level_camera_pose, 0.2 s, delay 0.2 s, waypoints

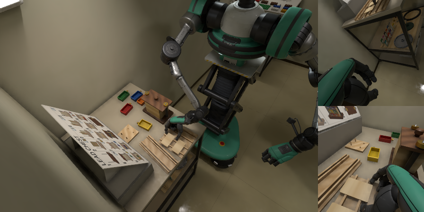R -9 847 479, -31 86 -40, -78 0 62, 35, tips 15 12 124, 15 81 125, 6 44 74, -10 40 66, -21 39 60. L 457 867 336, 0 100 0, 98 0 18, 13, tips 15 -33 124, 24 -61 125, 7 -61 125, -10 -40 66, -21 -39 60. Base. Camera 1672, -7 78 63, 100 9 0
R498712370469586460422500562035t500500500i500500500m500500500r500500500l500500500 L614717334500600500598500518013t500500500i500500500m500500500r500500500l500500500 B500500500

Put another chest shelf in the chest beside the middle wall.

R498712370468586460421499562035t500501500m500500499l501500500 L615717334500600500599500517014i501499500 B500500501
